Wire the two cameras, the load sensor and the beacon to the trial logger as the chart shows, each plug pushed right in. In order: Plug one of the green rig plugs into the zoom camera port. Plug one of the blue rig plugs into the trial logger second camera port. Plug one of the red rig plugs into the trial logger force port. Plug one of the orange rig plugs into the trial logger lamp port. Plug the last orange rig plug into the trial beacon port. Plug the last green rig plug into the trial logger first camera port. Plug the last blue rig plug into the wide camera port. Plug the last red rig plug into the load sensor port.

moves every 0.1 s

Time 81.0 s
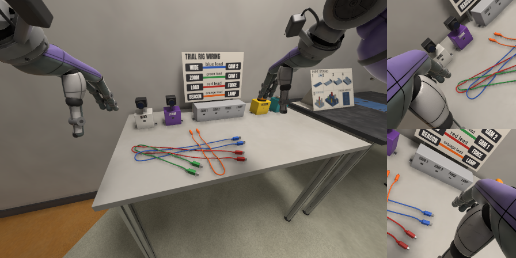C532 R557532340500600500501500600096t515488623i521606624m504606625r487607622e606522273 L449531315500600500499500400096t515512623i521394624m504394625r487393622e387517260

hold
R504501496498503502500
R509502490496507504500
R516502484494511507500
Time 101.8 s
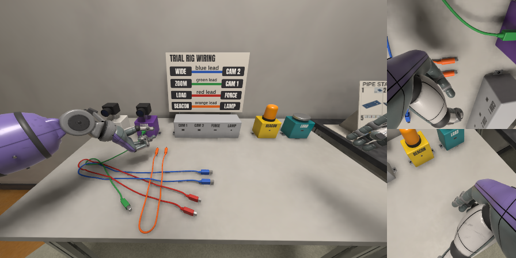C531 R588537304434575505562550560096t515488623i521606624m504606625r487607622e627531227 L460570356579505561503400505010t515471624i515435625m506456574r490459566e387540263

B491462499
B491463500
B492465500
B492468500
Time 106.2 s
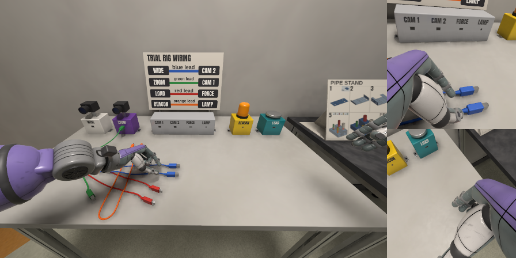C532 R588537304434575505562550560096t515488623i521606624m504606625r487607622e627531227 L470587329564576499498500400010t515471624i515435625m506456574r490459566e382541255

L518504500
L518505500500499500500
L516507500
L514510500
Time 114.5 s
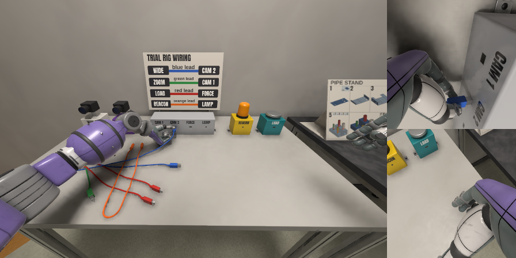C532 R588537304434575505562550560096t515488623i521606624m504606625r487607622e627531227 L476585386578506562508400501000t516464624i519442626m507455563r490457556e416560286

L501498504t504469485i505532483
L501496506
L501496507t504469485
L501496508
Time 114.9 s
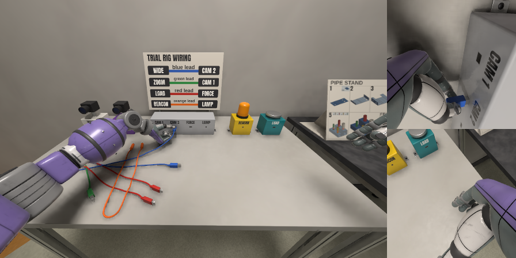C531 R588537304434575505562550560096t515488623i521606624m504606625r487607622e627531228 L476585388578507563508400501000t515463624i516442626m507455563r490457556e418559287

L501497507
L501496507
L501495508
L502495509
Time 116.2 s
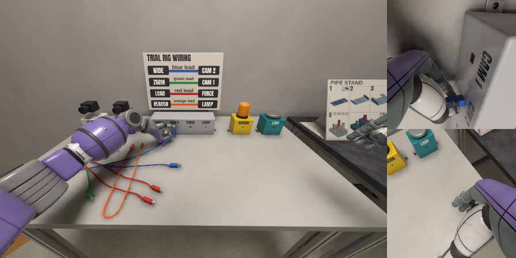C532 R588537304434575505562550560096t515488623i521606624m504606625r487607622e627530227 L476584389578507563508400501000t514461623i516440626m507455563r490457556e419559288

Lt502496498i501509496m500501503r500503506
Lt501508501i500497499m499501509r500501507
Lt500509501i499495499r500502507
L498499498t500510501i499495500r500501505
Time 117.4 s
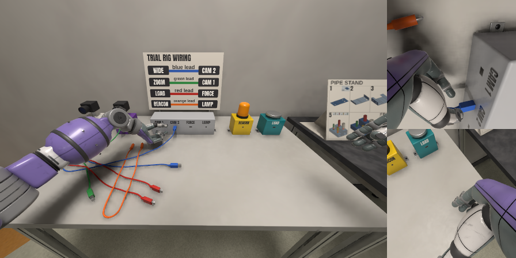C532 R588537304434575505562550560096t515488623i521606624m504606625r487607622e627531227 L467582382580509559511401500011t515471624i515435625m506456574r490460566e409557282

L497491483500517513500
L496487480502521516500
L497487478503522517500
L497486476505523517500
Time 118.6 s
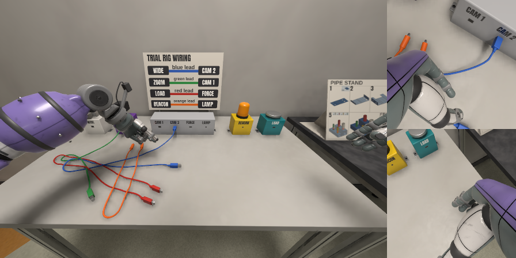C532 R588537304434575505562550560096t515488623i521606624m504606625r487607622e627531227 L463573349578562489542436436011t515471624i515435625m506456574r490460566e397545275

L498507473516524507500
L498509473517524505500
L497511474517524503500
L497512475518524501500
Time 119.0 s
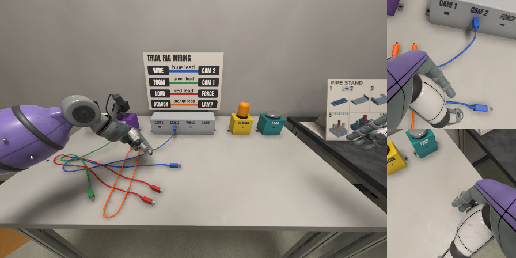C532 R588537304434575505562550560096t515488623i521606624m504606625r487607622e627531227 L462577337567572480520457412011t515471624i515435625m506456574r490460566e389548265

L497514475518524500500
L498514476517524499500
L498514476516524497500e486500473
L497513478515522496500
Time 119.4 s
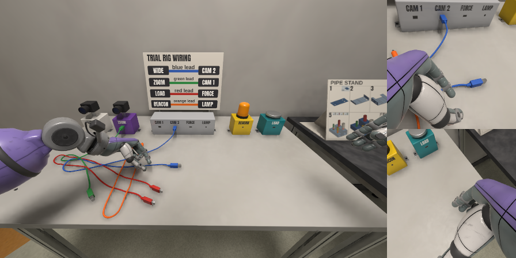C532 R588537304434575505562550560096t515488623i521606624m504606625r487607622e627531227 L461583327560577477486482403011t515471624i515435625m506456574r490460566e383549254

L497511481513519495500
L498509485510515495500
L498508489507512496500
L499505494504507498500
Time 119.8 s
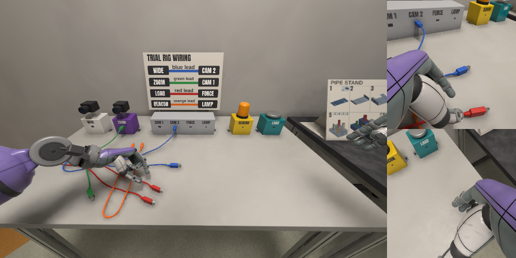C532 R588537304434575505562550560096t515488623i521606624m504606625r487607622e627531227 L460587320559577475463498407011t515471624i515435625m506456574r490460566e380550247

hold
hold
L506501497
L511502494
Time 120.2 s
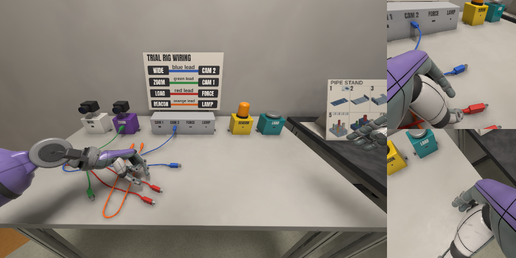C532 R588537304434575505562550560096t515488623i521606624m504606625r487607622e627530227 L460587319559577475462500408011t515471624i515435625m506456574r490460566e380550247

L515503493
L516504493
L515508493
L513511494
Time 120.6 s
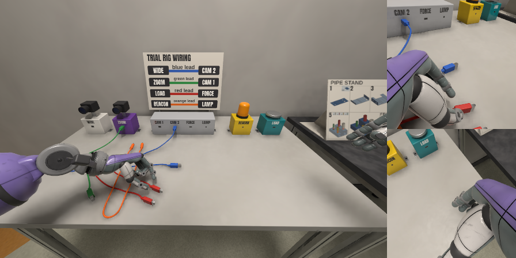C532 R588537304434575505562550560096t515488623i521606624m504606625r487607622e627530227 L466589317559577475462500408011t515471624i515435625m506456574r490460566e381551248

L508512496
L503511498
L501510499
L500507500
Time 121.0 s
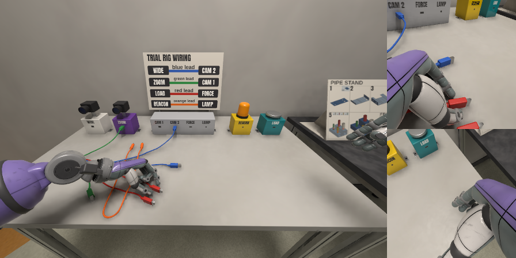C532 R588537304434575505562550560096t515488623i521606624m504606625r487607622e627531227 L469593315559577475462500408011t515471624i515435625m506456574r490460566e382553248

hold
hold
L500502500t499498500i500502500
Lt499496500i500504500
hold
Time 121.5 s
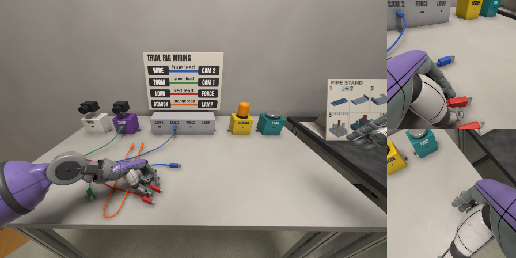C532 R588537304434575505562550560096t515488623i521606624m504606625r487607622e627531227 L469594315559577475462500408008t516470624i516437625m506456574r490460566e382553248

Lt499495500i500505500
Lt499495500i500505500
Li500505500
Lt499495500i501506500
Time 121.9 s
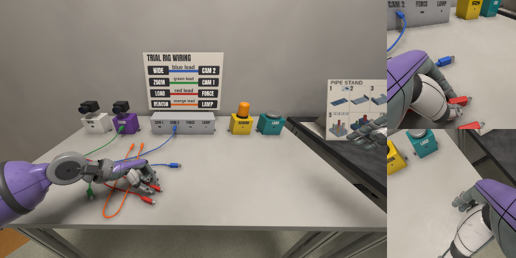C532 R588537304434575505562550560096t515488623i521606624m504606625r487607622e627531227 L469594315559577476462500408002t516466625i516442626m506456574r490460566e382553248

Lt499495500i501506500
Lt499496498i501504498
Lt499491496i501509496m500500498r500500498
Lt500486495i502514494m500500497r500500497
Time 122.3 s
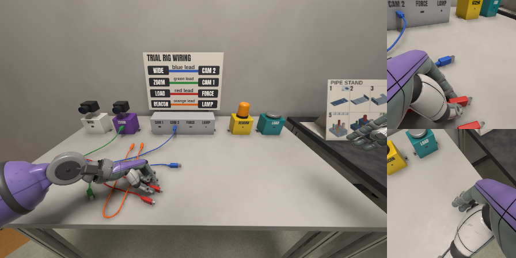C532 R588537304434575505562550560096t515488623i521606624m504606625r487607622e627531227 L469594315559577475462500408000t517464624i516444625m506456573r490460565e382553248

Lt500485495m500500497r500500497
Lm500500497r500500497
L500499500m500500497r500500497
L500494500m500500497r500500497
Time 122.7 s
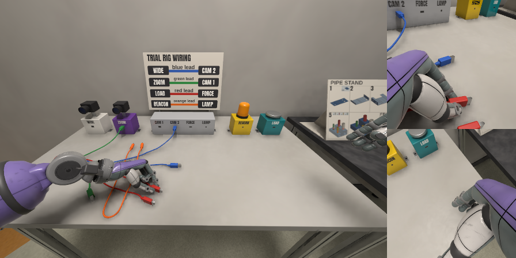C532 R588537304434575505562550560096t515488623i521606624m504606625r487607622e627531227 L469594315559577475462500408000t516464624i516444625m506456569r490460561e382553248

L500486500t500488496i502512496m500500497r500500497
L500480500t500493498i501508498m500500497r500499497
L500479500t500494498i501506498m500500497
L500480500m500500497r500499499
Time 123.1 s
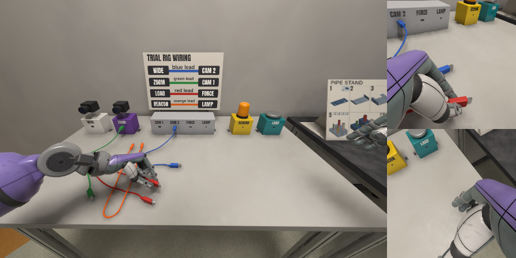C532 R588537304434575505562550560096t515488623i521606624m504606625r487607622e627530227 L469587315559577475462500408000t516464624i516443626m506456566r490459558e381551248

L500484500r500499500
L500488500
L500493500
hold
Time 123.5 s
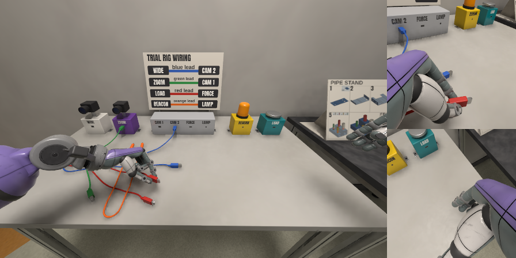C532 R588537304434575505562550560096t515488623i521606624m504606625r487607622e627530227 L469582315559577475462500408000t516464624i516443626m506456564r490458558e381550249

hold
L500500500
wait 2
L504498504499497500500t501491498i501510497
L509494511498492501500t502490497i502510496m500499499r500499499e504498511
L515489518497486501500i502511496
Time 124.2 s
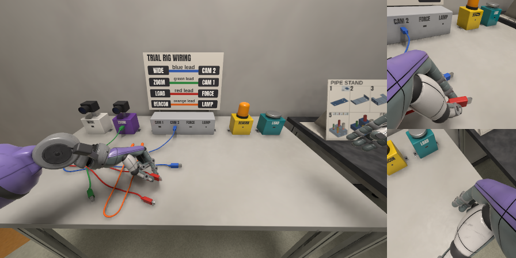C532 R588537304434575505562550560096t515488623i521606624m504606625r487607622e627531227 L470581316560576476465499406000t516464624i516444626m506456564r490458558e382550251

L520485524496481501500t501488496i502511496r500499499
L524483529494477501500t501486495i502514495m500500499
L528482534493473501500t501484495i502516494r500500499
L531484538493470500500t502482493i504518492
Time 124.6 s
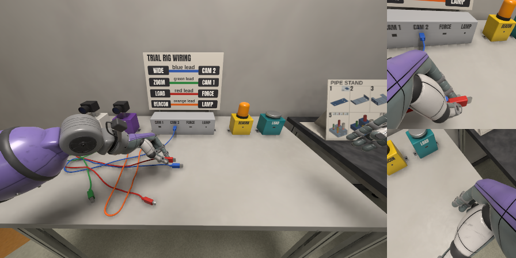C532 R588537304434575505562550560096t515488623i521606624m504606625r487607622e627531227 L480574329564576490498489401000t516463624i516444626m506455563r490457556e389551264

L532488540493470499500t502480492i504520491
L533496540493470499500t502478491i503522490
L533504540493470498500t503479491e551503542
L533511538494470497500e552504535
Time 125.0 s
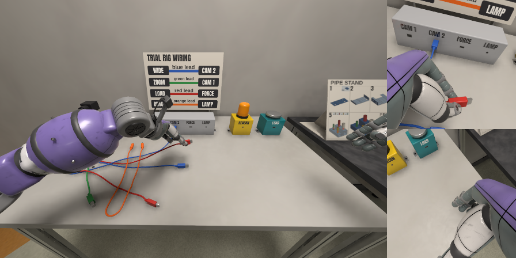C532 R588537304434575505562550560096t515488623i521606624m504606625r487607622e627531227 L494572347566574510539478410000t515463624i517444625m506455563r490457556e408553283

L532516537494471497500e555505530
L529518533495473497500
L525519529496476497500
L520516523497480497500
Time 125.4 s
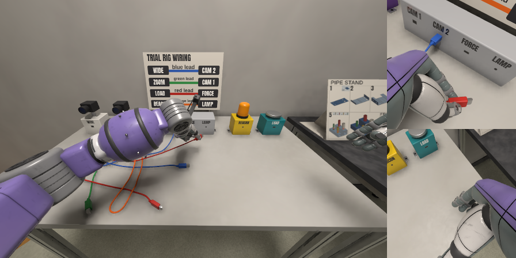C532 R588537304434575505562550560096t515488623i521606624m504606625r487607622e627530227 L505579362562573530568469433000t516463624i517444625m506455563r490457556e430555293

L515513518498484497500
L508508512497489496500
L501503508494492494500
L495498507492492491500t504486495i502516494
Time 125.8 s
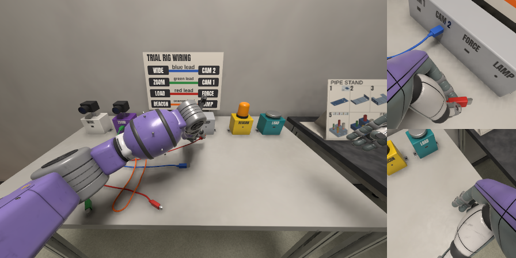C532 R588537304434575505562550560096t515488623i521606624m504606625r487607622e627531227 L509582368561571536576461448000t516463624i517444625m506455563r490457556e440556295

L492497507490491487500t504491497i501510496
L491497509489489484500
L489498510488488481500e496500499
L488498511488487478500t501491497
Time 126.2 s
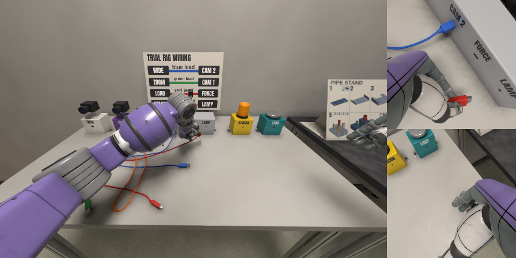C532 R588537304434575505562550560096t515488623i521606624m504606625r487607622e627531227 L506580372570562536571437468000t518463624i516443625m506455563r490457556e440557295

L487500512489487477500t498491497
L488503511490487477500t498489497i502512496
L488506511491487476500t499487496i502514495
L489508510493487476500t501484495i503516494
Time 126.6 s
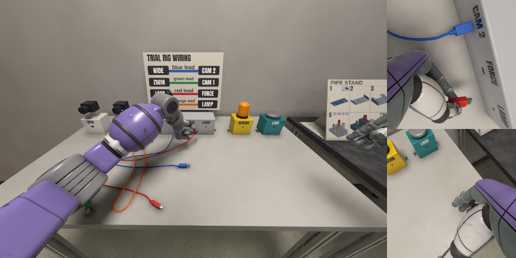C532 R588537304434575505562550560096t515488623i521606624m504606625r487607622e627531227 L501581377581541542549413491000t515463624i516443625m506455563r490457556e437561293

L489509510495488475500t502482493i504519492
L490510509497489476500t502480492i504521491
L491510508498490478500t502478491i501523489
L494508506499491482500t503481493i499520491
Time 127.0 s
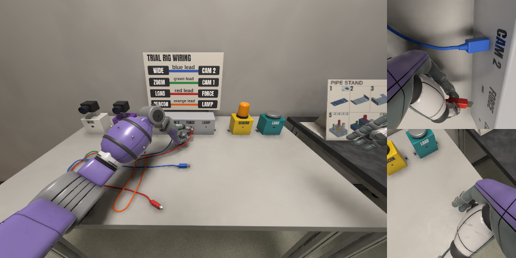C532 R588537304434575505562550560096t515488623i521606624m504606625r487607622e627531227 L498583381583519553521402502000t513462624i519444626m506455563r490457556e435570289

L495507505500492485500t504483494i502518493
L497504503500495491500t504485495i503516494
L498503501500498496500t504490497i502511496e496502498
Lt503490497
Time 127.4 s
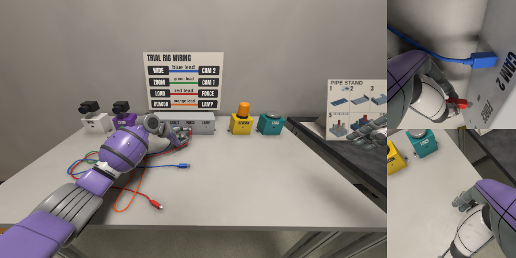C532 R588537304434575505562550560096t515488623i521606624m504606625r487607622e627531227 L496585383580504560502400504000t513463624i518444626m506455563r490457556e434574286

hold
hold
hold
hold
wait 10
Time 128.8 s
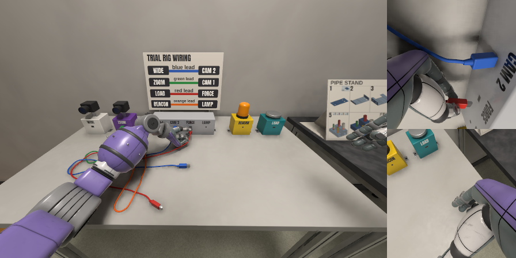C532 R588537304434575505562550560096t515488623i521606624m504606625r487607622e627531227 L496585383580504560502400504000t513463624i517444626m506455563r490457556e433574286

hold
hold
hold
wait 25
L500500501496500498500
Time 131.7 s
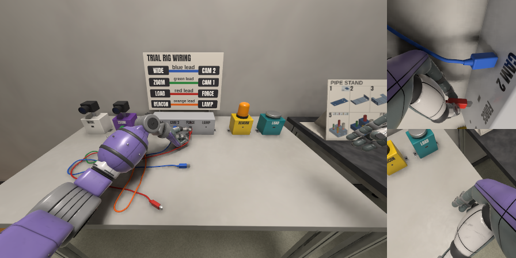C532 R588537304434575505562550560096t515488623i521606624m504606625r487607622e627531227 L496585383580504560502400504000t513463624i517444626m506455563r490457556e433574286

L500500502493500496500
L500499503492500495500
L500500503492500495500
L500500503492499495500
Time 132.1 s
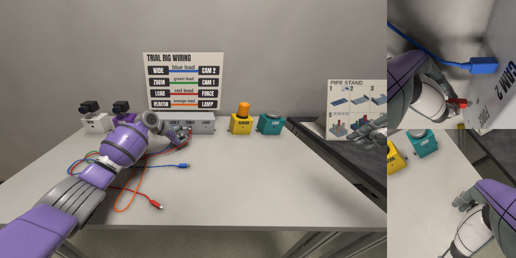C532 R588537304434575505562550560096t515488623i521606624m504606625r487607622e627531227 L496585384580505560495401516000t513463624i517444626m506455563r490457556e436571288

L500500503492499495500
L500500503491499495500
L500500503492500496500
L500500503495500497500
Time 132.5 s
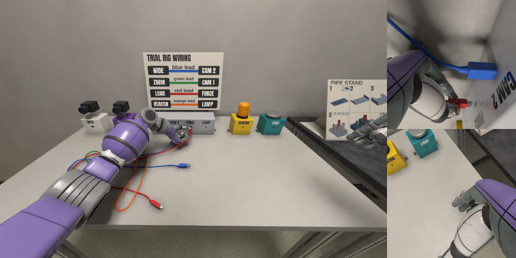C532 R588537304434575505562550560096t515488623i521606624m504606625r487607622e627531227 L496585385580507559488404527000t513463624i517444626m506455563r490457556e439568291

L500500504
L500500505
L500500504500500501500
L501499504500499504500
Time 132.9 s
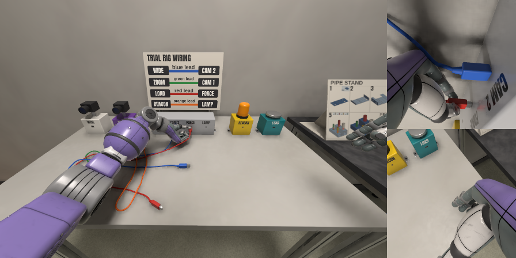C532 R588537304434575505562550560096t515488623i521606624m504606625r487607622e627531227 L496585387580508560488405528000t513463624i517444626m506455563r490457556e440566292

L501499504500498507500
L501499503501499506500t504489497i502513496
Lt504487496i502515495
Lt504484494i502518493
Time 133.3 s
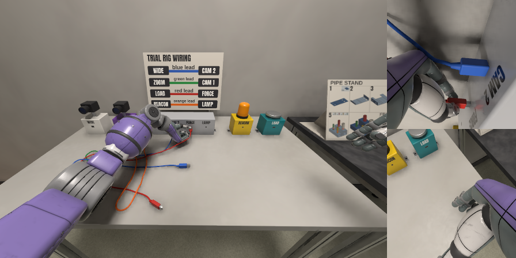C531 R588537304434575505562550560096t515488623i521606624m504606625r487607622e627531228 L496585387579512560494404527000t512462624i517443626m506455563r490457556e441564293

Lt505482493i503520491
L500499502t506477490i505525488
L500498503t507470485i503533482
L500495505t507470485
